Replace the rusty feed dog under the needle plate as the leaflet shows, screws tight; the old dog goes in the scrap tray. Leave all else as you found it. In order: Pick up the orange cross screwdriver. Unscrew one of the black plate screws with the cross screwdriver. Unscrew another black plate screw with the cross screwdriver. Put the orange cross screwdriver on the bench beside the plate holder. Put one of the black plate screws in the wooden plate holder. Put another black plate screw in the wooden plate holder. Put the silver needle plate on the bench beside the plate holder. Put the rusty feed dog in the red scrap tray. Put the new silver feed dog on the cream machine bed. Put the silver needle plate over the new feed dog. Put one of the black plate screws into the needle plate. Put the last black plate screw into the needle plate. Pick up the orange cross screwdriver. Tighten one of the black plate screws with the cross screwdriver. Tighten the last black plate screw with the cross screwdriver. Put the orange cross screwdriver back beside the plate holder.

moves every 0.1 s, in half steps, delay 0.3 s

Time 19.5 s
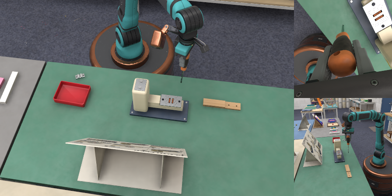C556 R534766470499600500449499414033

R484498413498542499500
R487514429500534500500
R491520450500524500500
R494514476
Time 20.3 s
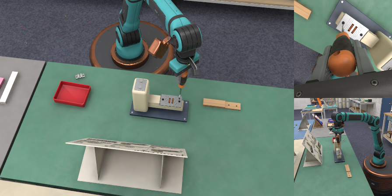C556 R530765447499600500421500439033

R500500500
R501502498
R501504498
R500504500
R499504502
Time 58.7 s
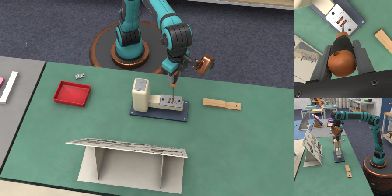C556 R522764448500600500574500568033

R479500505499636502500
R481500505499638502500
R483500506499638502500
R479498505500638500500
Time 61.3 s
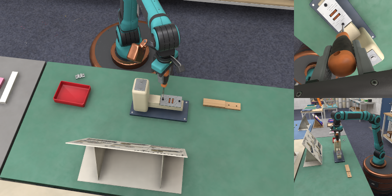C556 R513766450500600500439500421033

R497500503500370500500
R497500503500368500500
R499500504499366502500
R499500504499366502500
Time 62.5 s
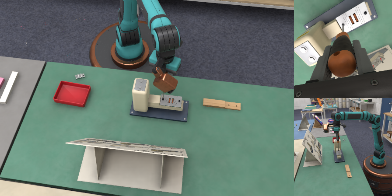C556 R513767450500600500594500467033

R496500500500366500500
R496500500500366500500
R496500499500364500500
R498500499500364500500
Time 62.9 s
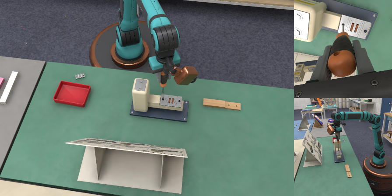C556 R512767450500600500591500542033

R498500499500366500500
R500500500499366502500
R498500499500366500500
R500500500500366500500
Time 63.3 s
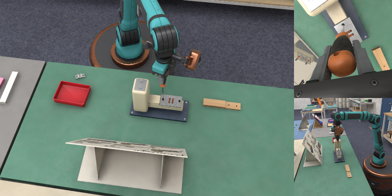C556 R512767450500600500536499593033

R500500500500366500500
R500500500500366500500
R500500500500366500500
R499500502500366500500
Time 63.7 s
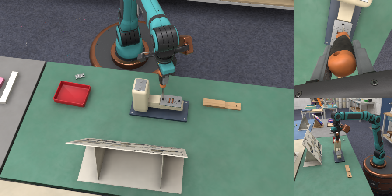C556 R512767450500600500461500592033

R501500503500372500500
R499494502500408500500
R499488502500450500500
R497482503
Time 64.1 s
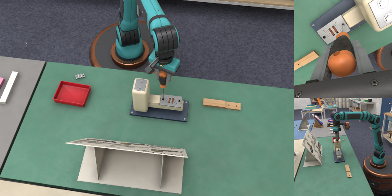C556 R512767449500600501408500540033

R499478504
R499482504
hold
hold
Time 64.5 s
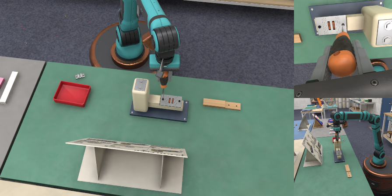C556 R512766449500600501400500500033

hold
hold
R496496505498542499500
R497496503500586500500
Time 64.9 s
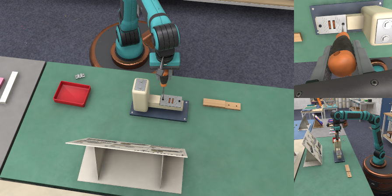C556 R512765449500600500400500500033

R497496503500622500500
R499496504500634500500
R499498504500636500500
R498496506498636499500
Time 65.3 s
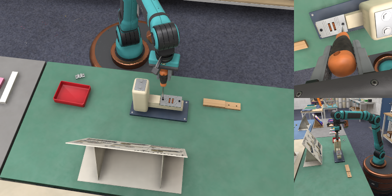C556 R512764449500600500404500527033

R498496506498636499500
R498496506498638499500
R498498506498638499500
R499498504498638499500
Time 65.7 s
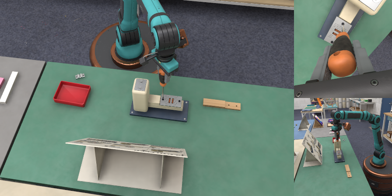C556 R512765450499600500459499591033

R499496504498638499500
R499496504498638499500
R499496504498636499500
R499496504498636499500
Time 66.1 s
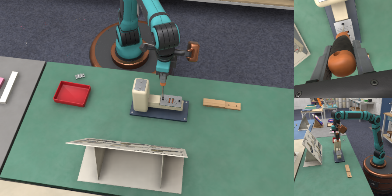C556 R512765450499600500527500596033

R499496504498636499500
R500496500500638500500
R500496500500638500500
R500496500500638500500
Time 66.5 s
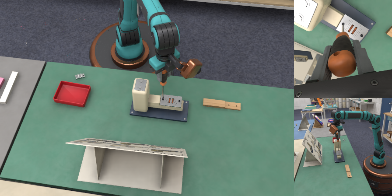C556 R512765450500600500591500541033

R497496501500638500500
R497496503500636500500
R501496503499636502500
R501498503499636502500
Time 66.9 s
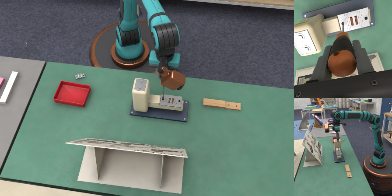C556 R513765450500600500593500464033

R501498503499638502500
R497498501500630500500
R497502501500594500500
R497508501500552500500
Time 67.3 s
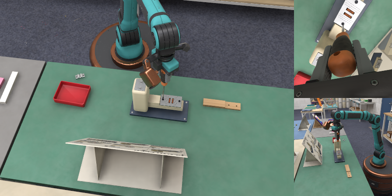C556 R513765450500600500541500409033

R499512502
R499512504500498500500
R499508504500456500500
R499504504500414500500
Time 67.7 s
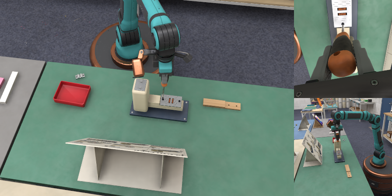C556 R513766450500600500500500400033

R497502503500380500500
R497502503500368500500
R497500503500364500500
R497500503500362500500
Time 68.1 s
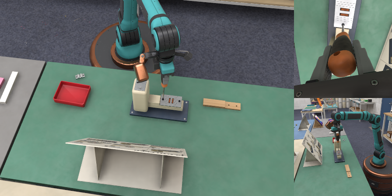C556 R513767450500600500536500407033

R497500503500362500500
R497500503500362500500
R497500503500362500500
R497500503500360500500
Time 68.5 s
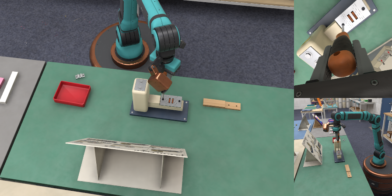C556 R513767450500600500587500450033

R494500500501360498500
R494500500501362498500
R494500500501362498500
R497500501500362500500
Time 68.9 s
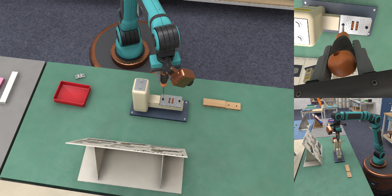C556 R513767450499600500596501527033

R498500499500362500500
R498500499500362500500
R498500499500362500500
R498500499500362500500
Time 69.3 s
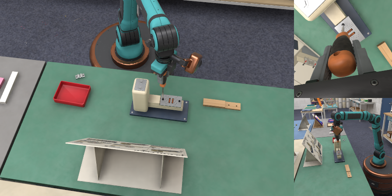C556 R512767450500600500549500587033

R500500500500362500500
R500500500500362500500
R500500500500362500500
R500500500500362500500
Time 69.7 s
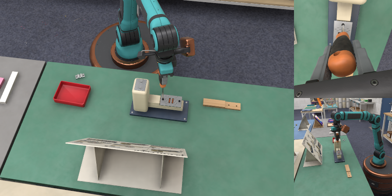C556 R512767450500600500474500596033

R499500502500360500500
R499500502500368500500
R499494502500404500500
R499488502
